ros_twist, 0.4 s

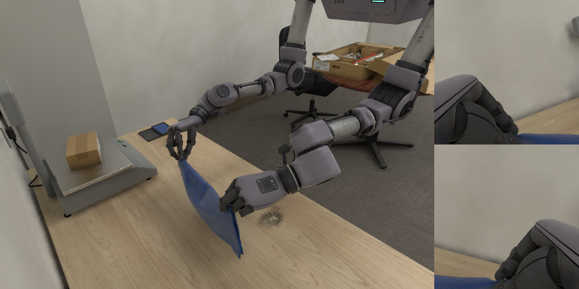R 631 -150 181, 45 45 -77, 87 -5 48, 1, tips 15 36 125, 21 51 126, 5 54 124, -12 43 56, -28 40 51. L 644 108 180, 41 -50 -76, -88 1 -48, 0, tips 14 -39 125, 21 -53 126, 5 -56 125, -12 -43 56, -28 -40 51. Base. Camera 924 544 649, -45 -74 -51, -83 55 -7

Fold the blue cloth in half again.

right_twist: {linear: {x: -0.145, y: 0.008, z: -0.053}, angular: {x: -0.01, y: -0.06, z: 0.00}}
right_gripper: {position: 0.000}
right_thumb: {thumb_x: 0.000, thumb_y: 0.000, thumb_z: 0.000}
right_index: {index_x: 0.000, index_y: 0.000, index_z: 0.000}
right_middle: {middle_x: 0.000, middle_y: 0.000, middle_z: 0.000}
right_ring: {ring_x: 0.000, ring_y: 0.000, ring_z: 0.000}
right_little: {little_x: 0.000, little_y: 0.000, little_z: 0.000}
left_twist: {linear: {x: -0.143, y: 0.009, z: -0.053}, angular: {x: 0.01, y: -0.04, z: 0.00}}
left_gripper: {position: 0.000}
left_thumb: {thumb_x: 0.000, thumb_y: 0.000, thumb_z: 0.000}
left_index: {index_x: 0.000, index_y: 0.000, index_z: 0.000}
left_middle: {middle_x: 0.000, middle_y: 0.000, middle_z: 0.000}
left_ring: {ring_x: 0.000, ring_y: 0.000, ring_z: 0.000}
left_little: {little_x: 0.000, little_y: 0.000, little_z: 0.000}
cmd_vel: {linear: {x: 0.000, y: 0.000}, angular: {z: 0.000}}
